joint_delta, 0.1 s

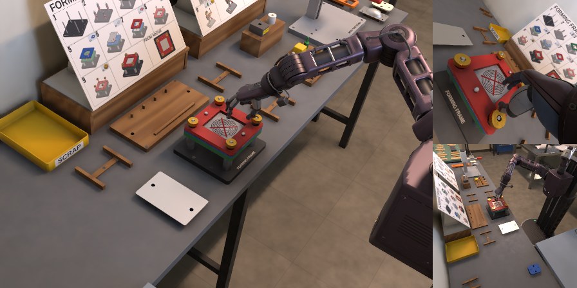R joints 111 44 -121 101 77 -42 43, 565 -136 117, 0 0 -100, 93 38 0, 39, tips 10 29 102, 23 81 105, 5 80 105, -9 36 47, -18 35 42. Torso joints 568. Base. Camera 71 887 1080, 35 -63 -69, -81 -57 11

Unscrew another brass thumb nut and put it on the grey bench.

R510525494554462490543506t502494501m500500500r500500500l500500500 B500500500
